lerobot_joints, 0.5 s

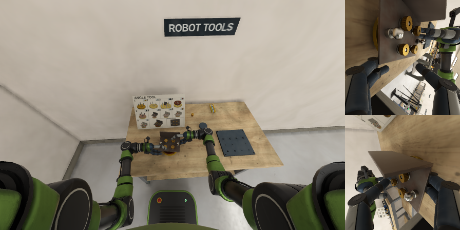R joints 3 11 64 94 -98 76, 500 -23 82, -6 83 -56, 3 -56 -83, 60, tips 0 -37 145, 12 41 147, -12 39 147. L joints 13 -5 84 94 -100 80, 421 73 84, 5 -82 -57, 4 -56 82, 58, tips 0 37 145, 12 -41 147, -12 -36 146. Torso joints 711. Base. Head 0 52. Camera 110 0 890, 62 0 -79, 0 -100 0
{"right_j1.pos": 3.4, "right_j2.pos": 11.4, "right_j3.pos": 64.1, "right_j4.pos": 93.9, "right_j5.pos": -98.3, "right_j6.pos": 76.3, "right_grip.pos": 47, "right_thumb_x.pos": 0.0, "right_thumb_y.pos": -36.8, "right_thumb_z.pos": 145.4, "right_index_x.pos": 11.5, "right_index_y.pos": 41.0, "right_index_z.pos": 146.7, "right_middle_x.pos": -11.5, "right_middle_y.pos": 38.6, "right_middle_z.pos": 147.0, "left_j1.pos": 13.1, "left_j2.pos": -5.0, "left_j3.pos": 83.9, "left_j4.pos": 93.7, "left_j5.pos": -100.3, "left_j6.pos": 79.9, "left_grip.pos": 46, "left_thumb_x.pos": 0.0, "left_thumb_y.pos": 37.0, "left_thumb_z.pos": 145.4, "left_index_x.pos": 11.5, "left_index_y.pos": -40.5, "left_index_z.pos": 147.1, "left_middle_x.pos": -11.5, "left_middle_y.pos": -35.9, "left_middle_z.pos": 146.4, "t1.pos": 710.9, "forward.pos": 0.0, "left.pos": 0.0, "turn_left.pos": 0.0, "pan.pos": 0.0, "tilt.pos": 51.6}

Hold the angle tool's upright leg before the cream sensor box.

{"right_j1.pos": 3.5, "right_j2.pos": 12.3, "right_j3.pos": 61.2, "right_j4.pos": 92.8, "right_j5.pos": -98.5, "right_j6.pos": 74.0, "right_grip.pos": 44, "right_thumb_x.pos": 0.0, "right_thumb_y.pos": -36.9, "right_thumb_z.pos": 145.0, "right_index_x.pos": 11.5, "right_index_y.pos": 35.8, "right_index_z.pos": 146.4, "right_middle_x.pos": -11.5, "right_middle_y.pos": 36.0, "right_middle_z.pos": 146.4, "left_j1.pos": 13.3, "left_j2.pos": -4.4, "left_j3.pos": 81.5, "left_j4.pos": 92.8, "left_j5.pos": -100.3, "left_j6.pos": 77.8, "left_grip.pos": 44, "left_thumb_x.pos": 0.0, "left_thumb_y.pos": 37.2, "left_thumb_z.pos": 145.4, "left_index_x.pos": 11.5, "left_index_y.pos": -35.9, "left_index_z.pos": 146.7, "left_middle_x.pos": -11.5, "left_middle_y.pos": -36.0, "left_middle_z.pos": 146.8, "t1.pos": 711.4, "forward.pos": 0.0, "left.pos": -0.1, "turn_left.pos": 0.0, "pan.pos": 0.0, "tilt.pos": 51.6}
